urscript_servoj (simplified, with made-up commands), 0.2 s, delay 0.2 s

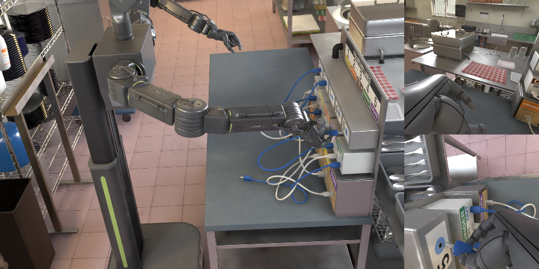R joints 88 48 -97 61 114 -41 138, 725 -295 311, 75 64 -16, -4 -20 -98, 4, tips 13 28 104, 14 51 105, 6 38 53, -9 36 47, -18 35 42. L joints 32 111 -52 133 29 -24 133, 446 364 332, 45 -54 -71, -76 -65 1, 15, tips 13 -20 104, 13 -59 105, 5 -36 63, -8 -34 55, -18 -33 50. Torso joints 821. Base. Camera 428 -1563 1178, -7 83 -55, 100 3 -9
right: servoj([1.5288, 0.8328, -1.6977, 1.0729, 1.9975, -0.7102, 2.4081])
right: rq_move(242)
right: set_thumb([0.013, 0.028, 0.104])
right: set_index([0.014, 0.051, 0.105])
right: set_middle([0.006, 0.038, 0.053])
right: set_ring([-0.009, 0.036, 0.047])
right: set_little([-0.018, 0.035, 0.042])
left: servoj([0.5631, 1.9311, -0.9147, 2.3278, 0.5148, -0.4252, 2.3278])
left: rq_move(209)
left: set_thumb([0.013, -0.020, 0.104])
left: set_index([0.013, -0.059, 0.105])
left: set_middle([0.005, -0.036, 0.063])
left: set_ring([-0.008, -0.034, 0.055])
left: set_little([-0.018, -0.033, 0.050])
set_torso([0.821])
set_base([0.000, 0.000, 0.0000])

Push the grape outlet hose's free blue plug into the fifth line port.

right: servoj([1.5275, 0.8197, -1.6950, 1.0529, 1.9965, -0.7113, 2.4061])
right: rq_move(255)
right: set_thumb([0.018, 0.055, 0.092])
right: set_index([0.018, 0.025, 0.092])
right: set_ring([-0.009, 0.036, 0.046])
left: servoj([0.5624, 1.9309, -0.9143, 2.3270, 0.5156, -0.4241, 2.3270])
left: rq_move(210)
left: set_little([-0.018, -0.033, 0.049])
set_base([0.000, 0.000, 0.0002])
